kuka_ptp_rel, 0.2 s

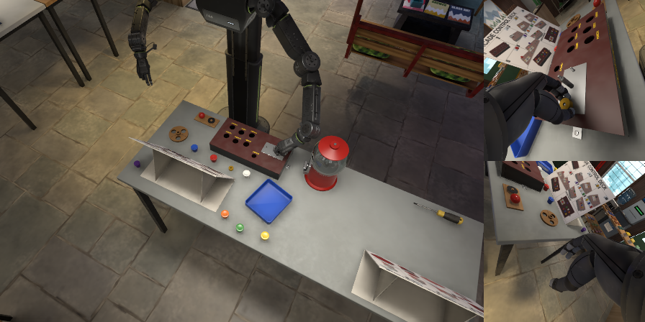R joints -13 63 -12 115 66 -45 -18, 396 -297 953, 0 0 -100, 76 65 0, 50, tips 13 8 104, 20 71 106, 5 71 105, -8 34 56, -18 33 50. L joints 23 57 -34 45 114 -64 -98, 436 504 874, 1 -1 -100, -58 81 -2, 17, tips 14 -25 104, 20 -54 105, 6 -56 105, -8 -35 48, -18 -34 43. Torso joints 880. Base. Camera 1253 719 2090, -47 -25 -84, -47 88 0

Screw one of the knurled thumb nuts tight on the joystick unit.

R: PTP_REL {A1 0.17, A2 -0.08, A3 -0.10, A4 -0.08, A5 -0.01, A6 -0.09, A7 -0.02}
R: GRIP(50.3)
L: PTP_REL {A1 0.17, A2 -0.12, A3 -0.03, A4 -0.25, A5 -0.09, A6 -0.09, A7 -0.06}
L: GRIP(2.0)
L: SET_thumb({thumb_x -0.1, thumb_y 2.8, thumb_z 0.9})
L: SET_middle({middle_x 0.4, middle_y -1.6, middle_z 0.0})
